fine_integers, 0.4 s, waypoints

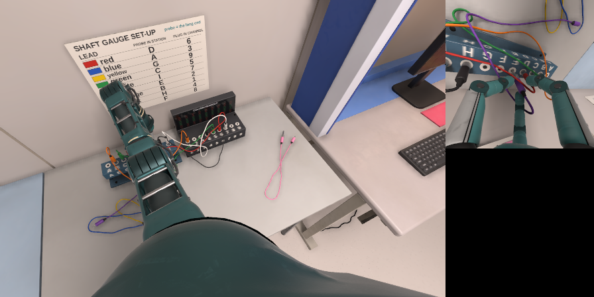R 603 220 1006, -2 40 -91, -5 91 40, 26, tips 0 -20 152, 19 11 153, -18 11 152. Base. Camera 100 -14 1646, 55 -11 -83, -20 -98 0
60283,22007,100608,877,-30596,-6464,2575,0,-2043,15246,1882,1087,15295,-1849,1067,15239,0,0,0

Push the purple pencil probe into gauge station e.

60265,22399,100824,1020,-30795,-5490,2569,0,-2032,15263,1850,1095,15300,-1860,1016,15220,5,0,2
